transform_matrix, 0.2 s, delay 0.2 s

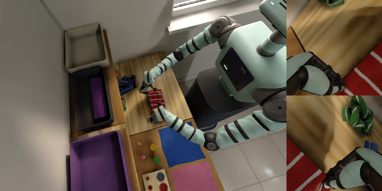R 508 -161 42, -34 0 -94, 94 0 -34, 0, tips 12 30 107, 18 41 105, 4 41 107. L 508 65 42, -34 0 -94, -94 0 34, 0, tips 12 -33 105, 18 -38 104, 3 -41 106. Base. Camera 575 254 955, -4 -40 -92, -97 24 -7
right matrix: -0.001 0.939 -0.343 0.508 1.000 0.002 0.002 -0.161 0.002 -0.343 -0.939 0.042; gripper: 0.000; thumb: 0.012 0.030 0.107; index: 0.018 0.041 0.105; middle: 0.004 0.041 0.107
left matrix: -0.001 -0.940 -0.342 0.508 -1.000 0.000 0.001 0.065 0.000 0.342 -0.940 0.042; gripper: 0.000; thumb: 0.012 -0.033 0.105; index: 0.018 -0.038 0.104; middle: 0.003 -0.041 0.106
base: 0.000 0.000 0.000

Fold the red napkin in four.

right matrix: -0.002 0.914 -0.405 0.529 1.000 0.001 -0.003 -0.160 -0.002 -0.405 -0.914 0.025; thumb: 0.014 0.047 0.101; index: 0.017 0.034 0.102; middle: 0.004 0.035 0.103
left matrix: -0.001 -0.916 -0.401 0.529 -1.000 -0.001 0.005 0.066 -0.005 0.401 -0.916 0.025; thumb: 0.014 -0.044 0.101; index: 0.017 -0.033 0.102; middle: 0.004 -0.037 0.104
